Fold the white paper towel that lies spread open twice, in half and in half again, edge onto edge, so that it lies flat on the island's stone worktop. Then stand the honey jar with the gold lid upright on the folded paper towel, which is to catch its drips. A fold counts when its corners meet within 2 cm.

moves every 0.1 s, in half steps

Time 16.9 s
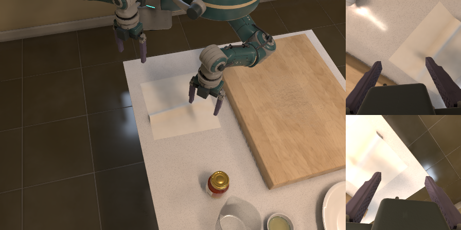C558 R470697430500600500414500552080e429652465 L529714389500600500415500552080e570675420

hold
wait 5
R495502503 L498504506500502500489
R465506518 L482522535500516500500e512496507
R431514534 L464544566500532500487e520490511
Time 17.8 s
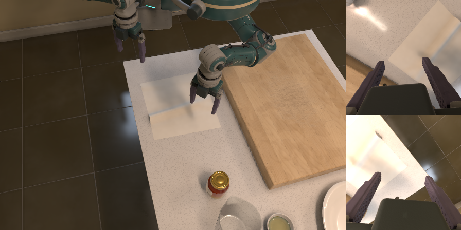C558 R468698431500600500414500552080e427653466 L528715391500600500416500555069e571675421

R411518546e414504552 L453558590500544500500e517496511
R410518548e417498561 L452560595500544500487e502516507
R410518548e422496568 L452560595500544500500
R410520551e429506571 L450560593500544500488
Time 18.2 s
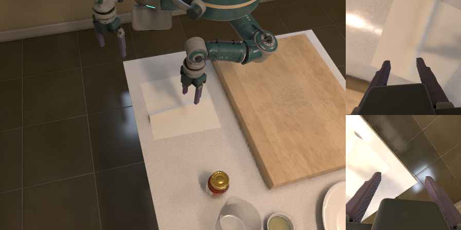C558 R450701440500600499414501552080e410654477 L519727409501600499436502577047e571677422

R414522556e437504578 L451560592502546501500
R417526559e442504584 L450560593502546501488e458558502
R420528561e451506586 L453558593500544500500e450552501
R503500497 L503498497500500500500
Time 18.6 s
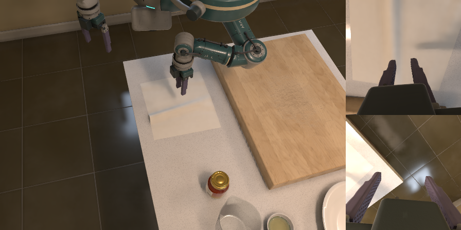C558 R439704447500600500414500552080e402655488 L512735421501600499453501588026e567685422

hold
R497502503500500500500
L500500497
hold
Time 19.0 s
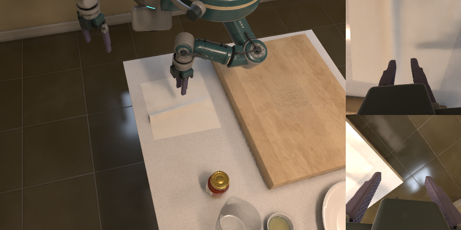C558 R438705447500600500414500552080e401655488 L512735422500600499454501589026e567685422

hold
R500500500 L500500500
hold
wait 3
R499504502
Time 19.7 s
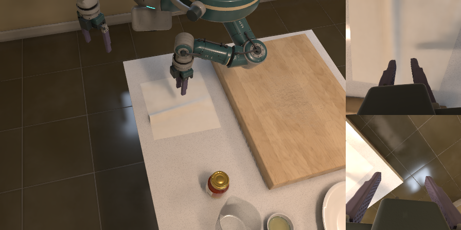C558 R438705447500600500414500552080e401655488 L512735421500600499454501589026e567685422

R492530504
R485558506
R481574508
R481576511
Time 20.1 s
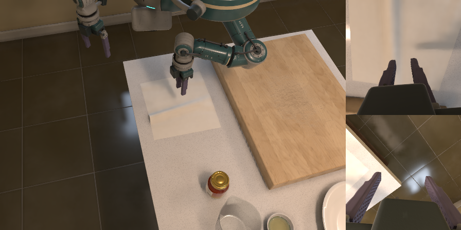C558 R436714448500600500414500552080e400660490 L512735421500600499454501589026e567685422

R481576511
R480578509
R480576509
R480572509
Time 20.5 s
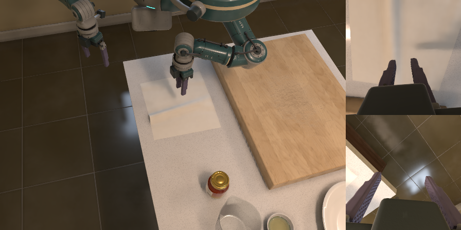C558 R432729450500600500414500552080e398667495 L512735421500600499454501589026e567685422

R488548506
hold
hold
hold
hold
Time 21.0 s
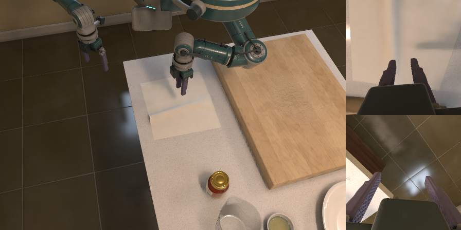C558 R431735451500600500414500552080e398670496 L512735421500600499454501589026e567685422

R500494500 L500502500
R500486500e500482500 Le502490504
R500476500e500472500 Le502482507
R500468500e500464500 Le504476508
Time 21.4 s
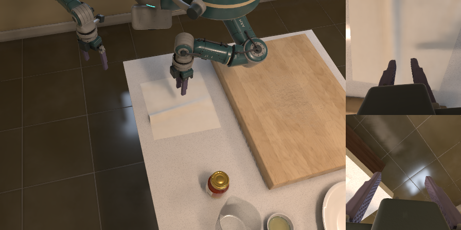C558 R431732451500600500414500552080e398667496 L512735421501600499454501589026e567684423

R500466500e500464500 Le504474508
R500462500e500460500 Le502472510
R500462500e500462500 Le502472510
R500466500e500466500 L500500500e501476508
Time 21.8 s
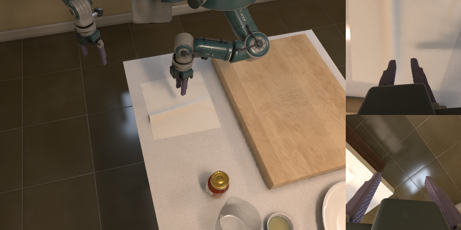C558 R431725451500600500414500552080e398660496 L512735421501600499454501589026e567678424

R500472500e500474500 L500498500e501480506
R500482500e500482500 Le502488504
hold
hold
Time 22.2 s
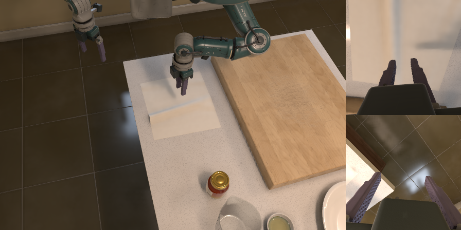C558 R431721451500600500414500552080e398656496 L512735421500600499454501589026e567676425

L498502506500502500500
L490516535500510500500
L480532566500518500500
L474542587500522500500
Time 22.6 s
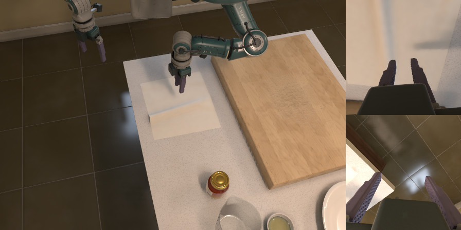C558 R431721451500600500414500552080e398656496 L510738428501600499459501591026e566679427

L471542590500522500500
L475540585500520500500
L477538579500516500500
L483534569
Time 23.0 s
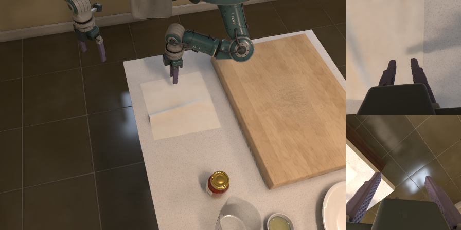C558 R431721451500600500414500552080e398656496 L506745442500600499471501596026e559689432

L488528557
L494518533
L497506513
hold
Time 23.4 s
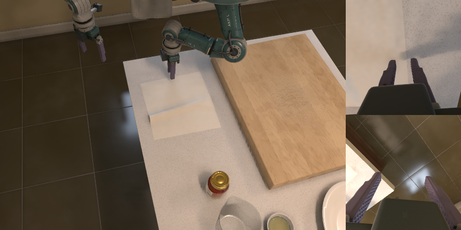C558 R431721451500600500414500552080e398656496 L504750452501600499473501596026e556693436

hold
hold
L500520500500502500500
L500536500
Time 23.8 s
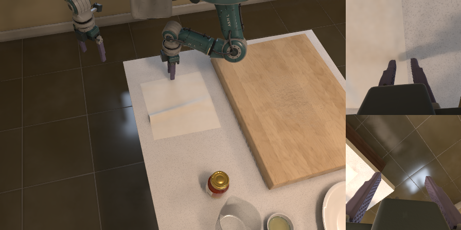C558 R431721451500600500414500552080e398656496 L504753452501600499474501596026e556693436

L500536500
L500524500
L500512500
hold
hold
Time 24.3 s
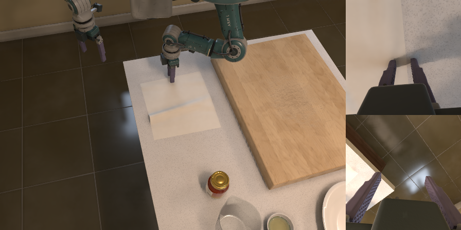C558 R431721451500600500414500552080e398656496 L503756452501600499474502596026e556694437

L503504497500500500491
L503502493500500500483
L504502488
L504502488500500500474
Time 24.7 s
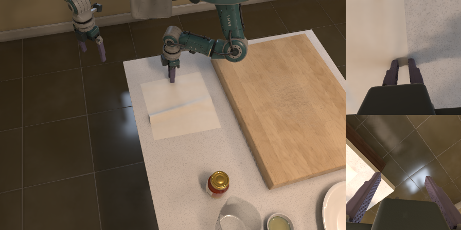C558 R431721451500600500414500552080e398656496 L504756450501600498474502597013e557693436

L503502490
L503502493
L502502494
hold
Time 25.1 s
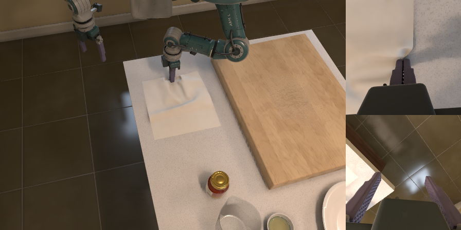C558 R431721451500600500414500552080e398656496 L504756449500600499474501597001e558692436

hold
hold
L502466491500500500500
L504430483504500501500
L507410472510500503500
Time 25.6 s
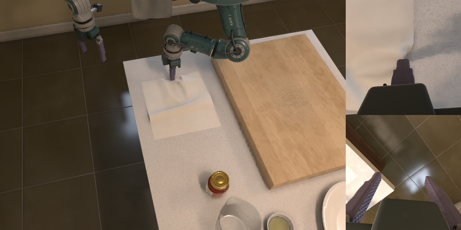C558 R431721451500600500414500552080e398656496 L505750448500600500474500597000e558691434

L510412462517502504500
L513420452520502504500
L515426440522502505500
L518438433522502505500
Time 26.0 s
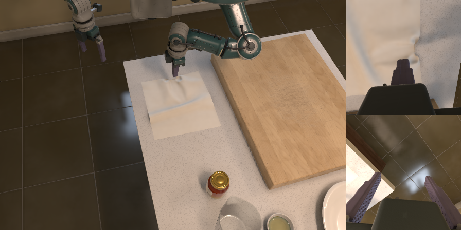C558 R431721451500600500414501552080e398656496 L507734439497599512475488596000e564680426

L519446423522502505500
L521460417522502505500
L521472414522502505500
L522488412522500505500
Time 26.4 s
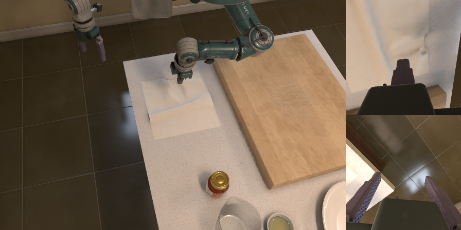C558 R431721451500600500414501552080e398656496 L511725423494596527477473593000e568671423

L522498412521500506500
L522512412519502505500
L521524417519502505500
L519534428517502504500
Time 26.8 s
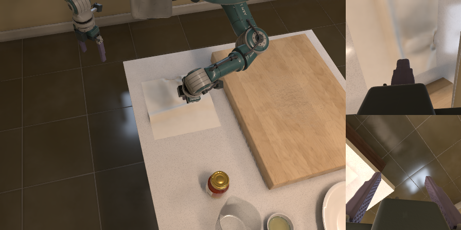C558 R431721451500600500414500552080e398656496 L515727406490591541479458588000e562671419

L516538439516502503500
L512534453512502502500
L508526471
L507518485500502497524
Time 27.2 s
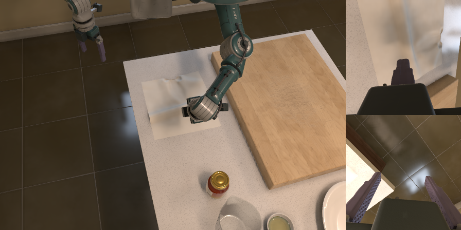C558 R431721451500600500414500552080e398656496 L518733396487586550481449584000e550672415

L505516491
L501510493
L501506496
hold
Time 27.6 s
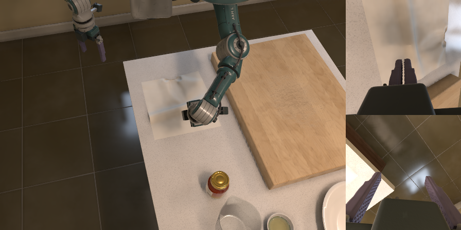C558 R431721451500600500414500552080e398656496 L518735395489586549481450584008e548672415

hold
hold
hold
hold
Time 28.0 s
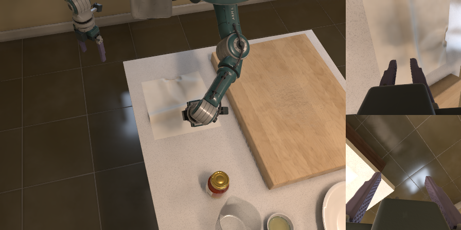C558 R431721451500600500414500552080e398656496 L518735395489587549481450584024e548672415

L495506519491500498500
L490510541485498496500
L488512557481498495504
L485512563480498496503
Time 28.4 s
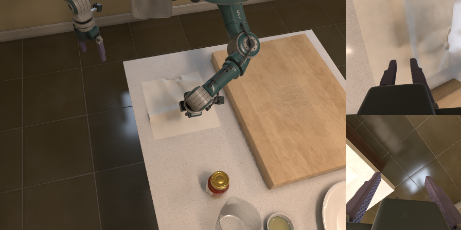C558 R431721451500600500414500552080e398656496 L517737403492591540479460589024e557675419

L482514576475498495500
L480518592472498493504
L477520602468496492500
L475520604467496494503
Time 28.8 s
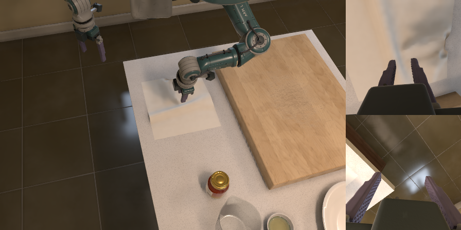C558 R431721451500600500414500552080e398656496 L513740420496598519476480595028e567676425

L477520605467498494500
L475520601469498493500
L475524591478498495500
L480530576487498497500
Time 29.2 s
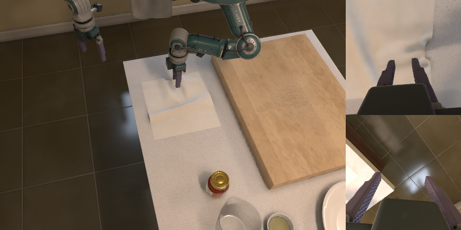C558 R431721451500600500414500552080e398656496 L508745439500600501474499597030e564685430

L484536567
L488538557
L492524535500500500500
L497510513
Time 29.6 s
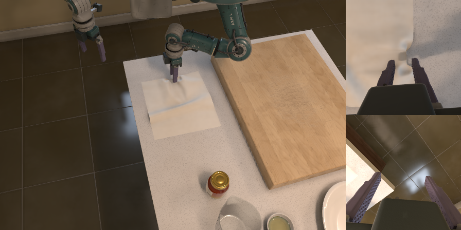C558 R431721451500600500414500552080e398656496 L506751449501600499474501597030e560692436

hold
hold
L500502500
L500516497
L498530496
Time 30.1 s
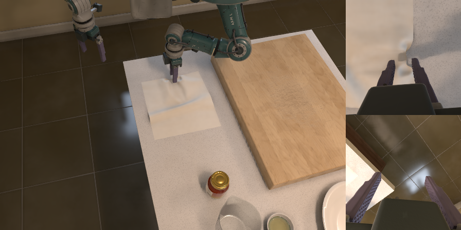C558 R431721451500600500414500552080e398656496 L506752448500600499474501597030e560692436

L500532497
L500522500
L500510500
L500504500500500500494
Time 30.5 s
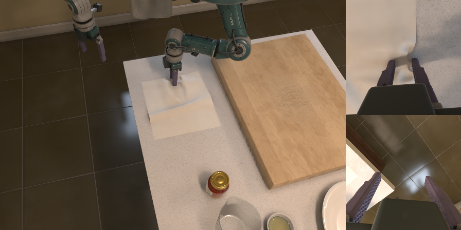C558 R431721451500600500414500552080e398656496 L506756448501600499474501597030e560692437

L500504497
L501504496500500500488
L502504491
L503504490500500500482
L502504494
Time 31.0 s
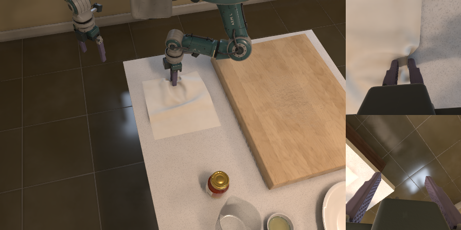C558 R431721451500600500414500552080e398656496 L506756446501600499474501597013e560692437

L503504497502500501494
L502504494
L503504497500500500495
L503504493
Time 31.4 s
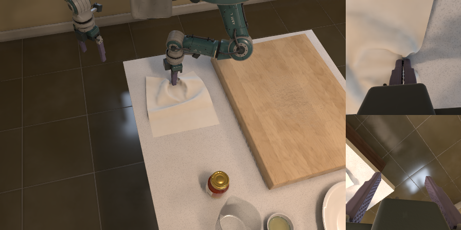C558 R431721451500600500414500552080e398656496 L506756445500600499474501597002e561691436

L503504493
hold
hold
hold
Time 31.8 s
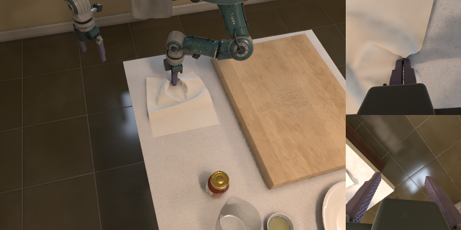C558 R431721451500600500414500552080e398656496 L506756445500600499474501597002e561691436

L502468501503504500500
L502432504504508501500e500480477
L501412498510506503500
L504416488516502503500
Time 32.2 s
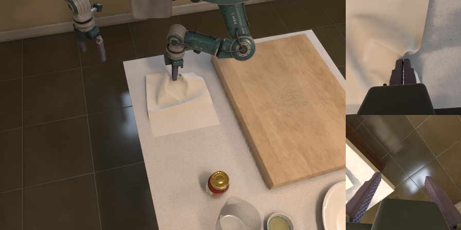C558 R431721451500600500414500552080e398656496 L507746445499600502477498597002e562688432

L510424472522500502500
L511430458523502503500
L514438444523502503500
L516448433522500505500
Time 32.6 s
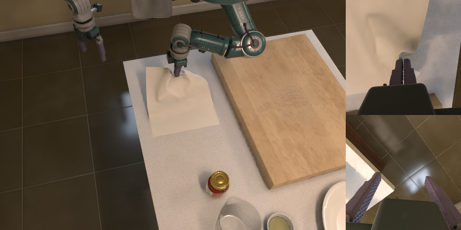C558 R431721451500600500414501552080e398656496 L509732438497599516478483596002e566678426

L518462424522500505500
L517474419521500506500
L518486414521500506500
L519498413519500505500
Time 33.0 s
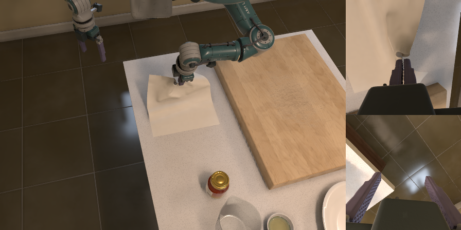C558 R431721451500600500414500552080e398656496 L512726422493595531479468593002e568671423

L519510415520500504500
L519522420520500504500
L518534427517500504500
L516540436516500503500
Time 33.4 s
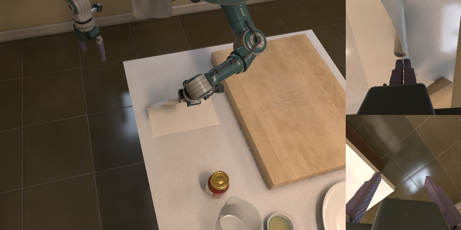C558 R431721451500600500414500552080e398656496 L516729406489589545480454587002e561673420

L510530459510500500500
hold
hold
hold
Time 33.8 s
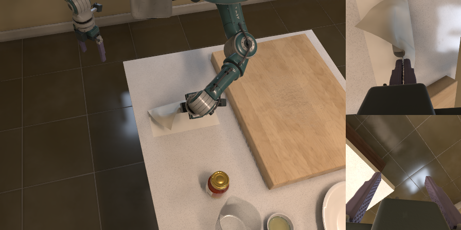C558 R431721451500600500414500552080e398656496 L517733401489587548480450585002e555674417

hold
hold
hold
L500502500502500501500
